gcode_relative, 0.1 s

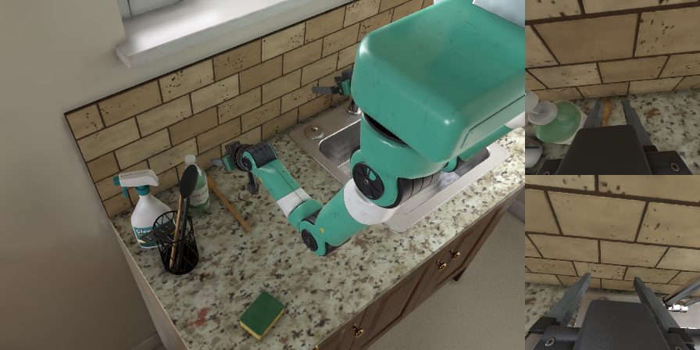R 535 -200 201, 84 0 -54, 0 -100 0, 80. L 525 193 127, 76 0 -65, -1 -100 0, 36. Base. Camera -240 612 1030, 53 -39 -75, -59 -81 0

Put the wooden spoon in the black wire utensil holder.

T2 G91 G1 X-3.7 Y5.3 Z-15.4 A0.2 B2.6 C0.3 S36.1
